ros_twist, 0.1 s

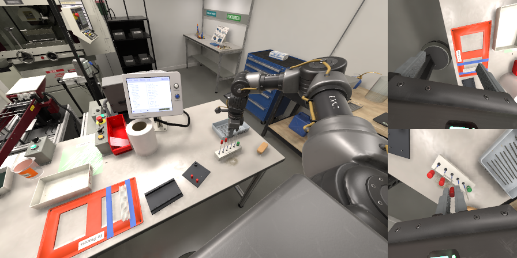R 486 -489 173, 0 0 -100, 76 -65 0, 11. L 421 402 348, 1 -1 -100, 87 -50 1, 110. Base. Camera 122 -42 721, 62 -37 -69, -51 -86 0

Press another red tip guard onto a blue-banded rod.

right_twist: {linear: {x: 0.000, y: 0.000, z: 0.000}, angular: {x: 0.00, y: 0.00, z: 0.00}}
right_gripper: {position: 0.000}
left_twist: {linear: {x: 0.000, y: 0.000, z: 0.000}, angular: {x: 0.00, y: 0.00, z: 0.00}}
left_gripper: {position: 0.110}
cmd_vel: {linear: {x: 0.000, y: 0.000}, angular: {z: 0.00}}
